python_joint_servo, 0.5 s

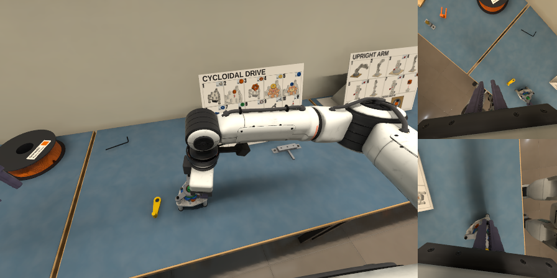R joints 74 21 -88 108 74 -90 9, 373 -32 92, 0 1 -100, -98 20 0, 7. L joints 109 73 -83 125 -70 107 -71, 330 311 305, 0 0 -100, 82 -58 0, 21. Torso joints 388. Base. Head -9 48. Camera 148 -12 576, 66 -10 -74, -15 -99 0
right.servo_j([1.293, 0.360, -1.540, 1.882, 1.298, -1.580, 0.149])
right.gripper.move(0.007)
left.servo_j([1.903, 1.282, -1.455, 2.180, -1.229, 1.868, -1.231])
left.gripper.move(0.021)
torso.move(0.388)
base.move(0.000, 0.000, 0.000)
head.move(-0.149, 0.839)

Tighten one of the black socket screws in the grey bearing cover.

right.servo_j([1.207, 0.345, -1.454, 1.871, 1.242, -1.661, 1.201])
right.gripper.move(0.005)
left.servo_j([1.901, 1.283, -1.457, 2.181, -1.232, 1.865, -1.232])
torso.move(0.389)
head.move(-0.151, 0.838)
